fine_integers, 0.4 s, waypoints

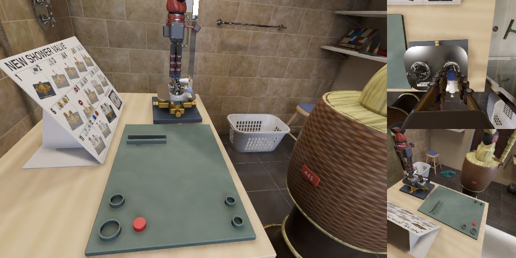R 512 -505 160, 0 1 -100, -2 -100 -1, 22. Camera 631 310 372, -23 -83 -51, -97 22 8
51160,-50483,16016,-31349,299,-32,2216

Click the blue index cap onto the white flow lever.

51159,-50484,15416,-31434,443,-17,1590
